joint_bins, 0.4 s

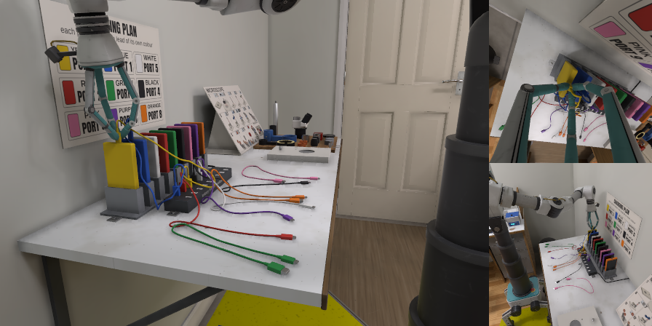R joints 62 -2 -70 53 46 -96 142, 680 -2 179, 4 -20 -98, -5 -98 20, 0, tips 0 -8 196, 4 5 198, -2 5 198. Torso joints 520. Base. Camera 214 562 286, 30 -92 -25, -95 -30 -2

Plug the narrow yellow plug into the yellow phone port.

129 128 129 130 128 125 129 99 128 128 128 128 128 128 128 128 128 128 128 128 128
